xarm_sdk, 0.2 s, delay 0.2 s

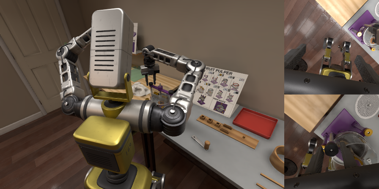R 449 -26 263, 0 0 -100, 43 -90 0, 37. L 376 150 437, 0 0 -100, 0 -100 0, 110. Base. Camera -339 -269 704, 78 31 -54, 31 -95 -10
right.set_servo_cartesian([448.8, -26.5, 263.1, 179.9, -0.2, 25.7])
right.set_gripper_position(284)
left.set_servo_cartesian([375.5, 149.6, 437.0, 180.0, 0.0, 0.1])
left.set_gripper_position(850)
base.move(0.0, 0.0, 0.0)

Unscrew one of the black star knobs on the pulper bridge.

right.set_servo_cartesian([448.6, -26.3, 263.7, 179.8, -0.2, -26.2])
